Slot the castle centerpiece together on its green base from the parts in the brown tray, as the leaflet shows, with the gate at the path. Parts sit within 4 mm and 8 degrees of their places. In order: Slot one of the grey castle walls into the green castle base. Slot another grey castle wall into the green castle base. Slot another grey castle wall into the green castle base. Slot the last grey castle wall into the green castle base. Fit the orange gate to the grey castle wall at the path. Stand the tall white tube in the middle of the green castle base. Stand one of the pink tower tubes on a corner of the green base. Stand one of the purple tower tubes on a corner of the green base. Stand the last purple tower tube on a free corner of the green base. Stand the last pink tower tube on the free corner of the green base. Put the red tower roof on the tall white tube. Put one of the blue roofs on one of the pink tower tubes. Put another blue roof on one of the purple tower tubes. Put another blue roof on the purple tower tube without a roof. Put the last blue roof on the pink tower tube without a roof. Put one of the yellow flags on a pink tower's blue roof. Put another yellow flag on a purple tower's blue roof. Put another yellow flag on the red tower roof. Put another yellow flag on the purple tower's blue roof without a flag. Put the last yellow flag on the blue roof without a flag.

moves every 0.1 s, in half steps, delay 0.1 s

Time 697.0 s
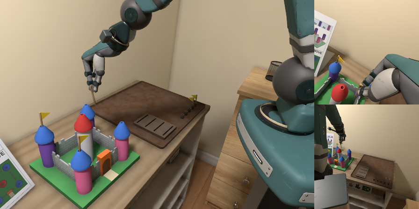C530 R461569386490596474418507557000t515538625i517551625m507544569e559462371

R485516485493508510500
R494506494
hold
R501500498
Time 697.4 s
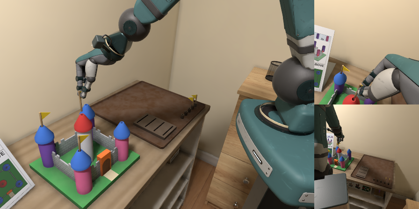C530 R457571382479593468422504563000t515538625i517551625m507544569e556463370

hold
R500506500499500502500
R501512498
R501516498501500503500
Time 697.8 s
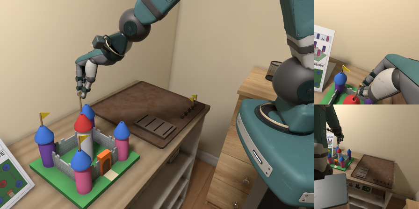C530 R457571381479592468422504563000t515538625i517551626m507544569e556464370

R501516498
R502516501
R502518501
R500522500
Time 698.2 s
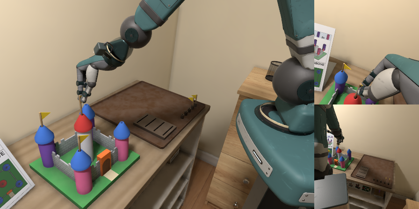C530 R457575381478592469422502563000t516538625i517551626m507544569e554465371

R500522500
R500514500
hold
hold
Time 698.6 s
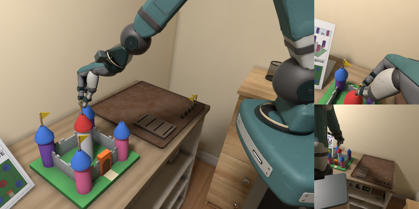C530 R457579381478592469422502563000t516538625i517551626m507544569e552466371

Rt500504499i500499500
Rt500501500i500499500
Rt500499500i500501500
Rt500496500i499502500
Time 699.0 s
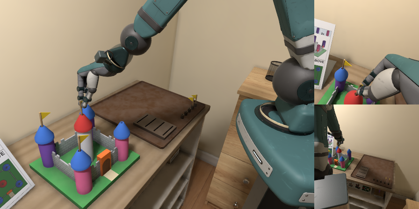C530 R457579381478592469422502563000t515538625i516552626m507544569e552466371

R500502500t500495500i499505501
Rt500492499i498514500m500500502
Rt500494499m500500504
Rt500499500i499507499
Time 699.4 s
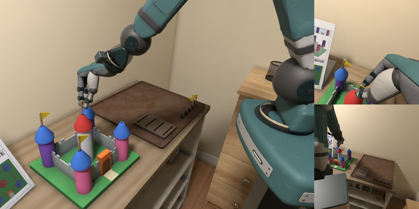C530 R457579381478592469422502563002t515533625i516555627m507543569e551466371

Rt500502500i500501500
Rm500500502
Ri500499500
hold
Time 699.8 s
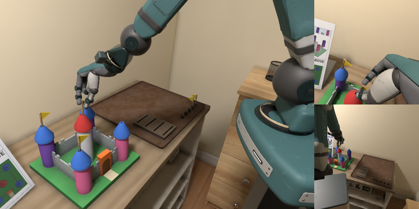C530 R457579381478592469422502563006t515532624i515562626m507543574e551466371

hold
R503498504501498498500
R504498505504496497500
R506498506505494496500
R506498506505496496500
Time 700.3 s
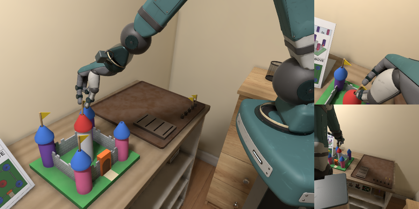C530 R458579382479593470421502561005t515532624i515561626m507543574e552466371

hold
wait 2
Rt500505500i501494500
hold
Rt500505500i501494500
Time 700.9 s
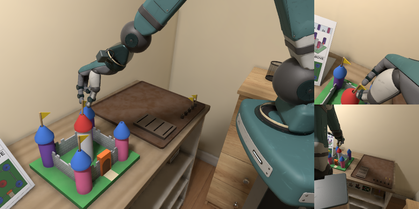C530 R458578382481594471420503560004t515533624i516560626m507543574e552465371

Rt500505500i501494500
Rt500505500i501495500
Rt500505500i500496499
Rt500493500i499509499
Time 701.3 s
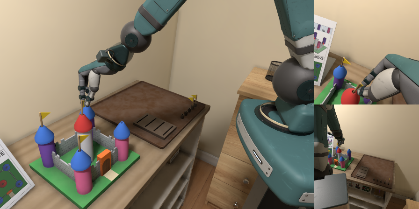C530 R458578382481594471420503560000t515539625i517553626m507543574e552465371

Rt500491499i498512498
Rt500491499i499512498
Rt500497500i499504500
Ri500499501
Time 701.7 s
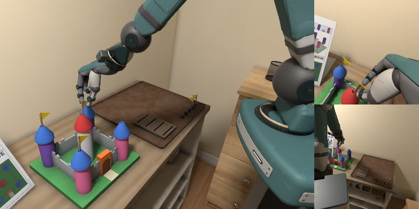C530 R458578382481594471420503560008t515531624i515564624m507544574e552465371

Rt500502500
hold
hold
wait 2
R500482500
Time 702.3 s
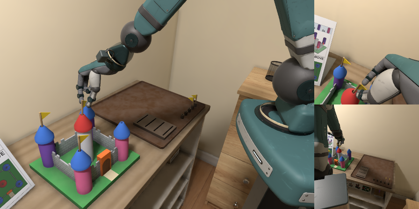C530 R458578382481594471420503560005t515532624i515562625m507544574e552465371

R504464502501498498500t500496500i500504500
R515454515508492493500
R528460528515484485500
R546480550524472472500
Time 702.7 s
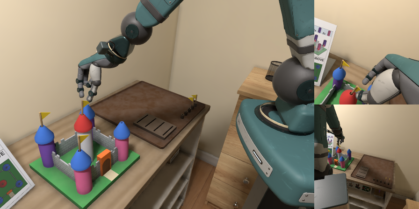C530 R461572384485595474418503557010t515529624i516565625m507544574e559462371

R564502568530460461500
R573516580530452457500
R577520584525448457500
R580522588519446456500
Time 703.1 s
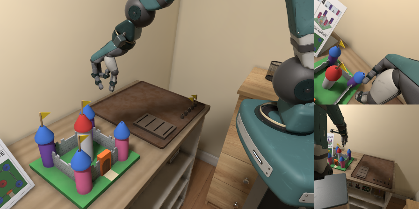C530 R475572399516598493407517533011t515528624i516565625m507544574e561462374

R582526589514446457500
R582530589508444459500
R584532590501444460500
R585536591496444461500
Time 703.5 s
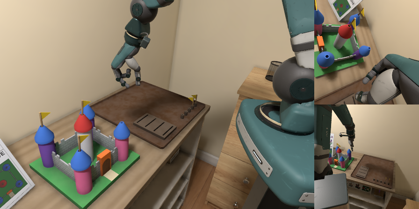C530 R490576414540591512408540504011t515528624i516565625m507544574e559464379

R586540589489444465500
R586542589485444469500
R586544589478446473500
R587548587474448477500
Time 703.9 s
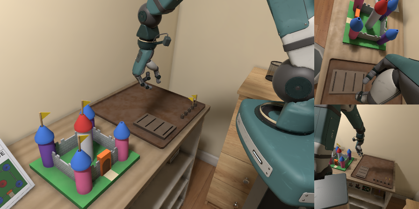C530 R509584433554580526427560467011t515528624i516565625m507544574e555469391

R585550586468448483500
R584552585465450488500
R582554584463452494500
R582556584460454499500
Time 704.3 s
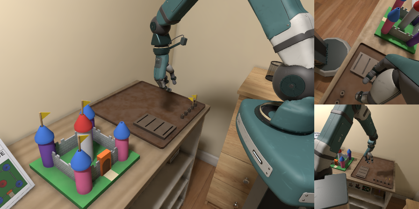C530 R527594452554579529454556431011t515528624i516565625m507544574e553479408

R581558582457456504500
R576556579459462510500
R568552572461466513500
R559546563466470516500
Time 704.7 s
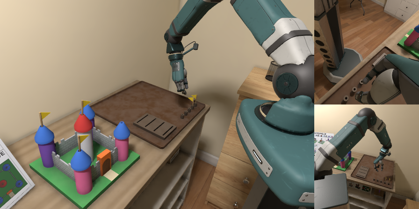C530 R545605469543588518478530407011t515528624i516565625m507544574e557495427

R548540550471476516500
R525524529484486509500
R504510509
hold
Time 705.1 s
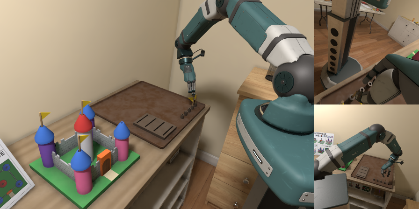C530 R556613480531595505493508401011t515528624i516565625m507544574e563510438

hold
R500500500500500500500
hold
R500510500
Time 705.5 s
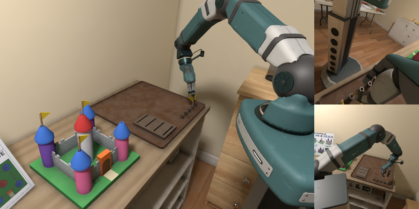C530 R555613480531595506493508401011t515528624i516565625m507544574e562510438

R498526499500498500500
R497538501499498502500
R499540502
R500530500
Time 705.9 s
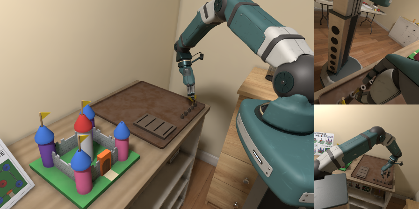C530 R555618480530595506494508401011t515528624i516565625m507544574e562513439

R500516500
R500506500
R500502500
Rt500506500i500496500
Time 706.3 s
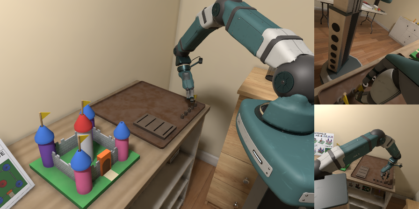C530 R555622480530595506494508400011t515528624i516565625m507544574e562516440

hold
Ri500496500
Rt500505500i500496500
Rt500504500i500496500
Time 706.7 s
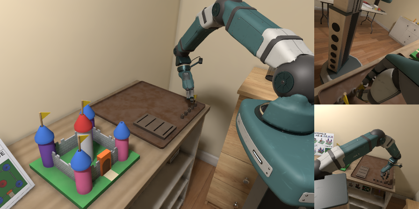C530 R555622480530595506494508401004t515533624i516562625m507544574e562516440

Rt500504500i500495500
Rt500505500i501495500
Rt500505500i501495500
Rt500505500i501495500
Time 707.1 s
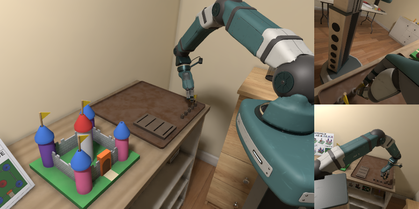C530 R555622480530595506494508401000t515538625i516556626m507544574e562516440

Rt500502499i500498499
Rt500503498i500497498m500500498
R500492500m500500497
R501480498t501505499i501496499m500500497
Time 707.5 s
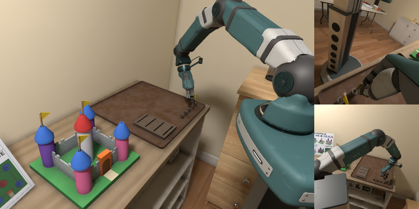C530 R555622480530595506494508401000t515540624i516554625m507544573e562516440

R499470497m500500497
R499464497
R499454497
R501450498
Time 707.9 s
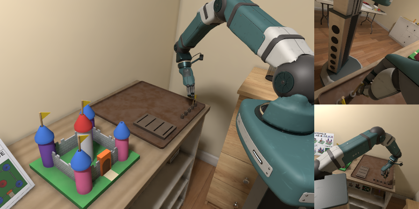C530 R555615479530595506494508401000t515541625i517555626m507544570e562510438

R501466498500500500500
R500488500
hold
R500500500
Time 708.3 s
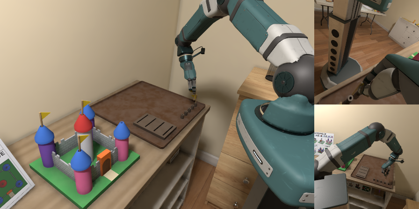C530 R555610479530595506494508401000t515541625i517555626m507544570e563507437

R496496495501502498500
R471486478514510491500
R442472460528520486500
R419460443541530483500
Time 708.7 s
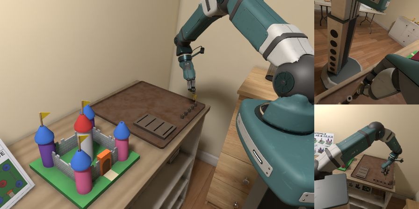C530 R553609478533594508491512401000t515541625i517555626m507544570e561505435

R412456435544536485500
R409456433546542490500
R404454433545548497500
R404454433544550503500
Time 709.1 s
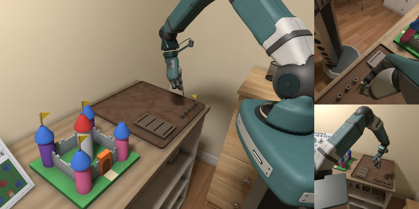C530 R534600465547584526471543415000t515541625i517555626m507544570e553489420

R406456434540554510500
R405460436536556517500
R404462438532558521500
R404466438526560528500
